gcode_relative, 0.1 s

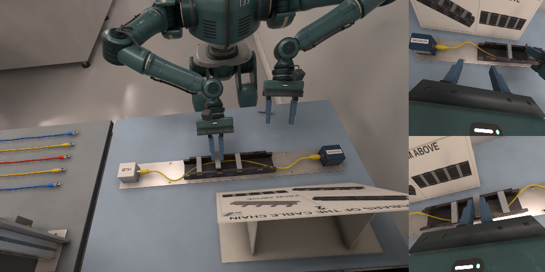R 589 -76 78, 76 0 -65, 0 -100 -1, 15. L 502 128 125, 68 -11 -73, -14 -99 1, 60. Base. Camera 925 -85 673, -58 -4 -82, 5 100 -8

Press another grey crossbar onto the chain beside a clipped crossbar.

T1 G91 G1 X-1.1 Y0.2 Z-1.0 A0.0 B0.0 C0.0 S0.0
